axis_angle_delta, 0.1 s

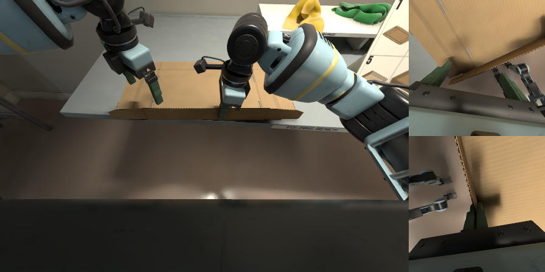R 495 -53 32, -6 14 -99, 100 0 -6, 2. L 525 168 102, 0 0 -100, -65 -76 0, 110. Base. Head 0 60. Camera 212 0 386, 50 0 -87, 0 -100 0

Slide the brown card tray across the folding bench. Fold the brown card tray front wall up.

right position: 0.4 0.1 -0.4; rotation: 0.00 1.00 0.00 8.6; gripper: 0.0
left position: 0.1 0.0 0.0
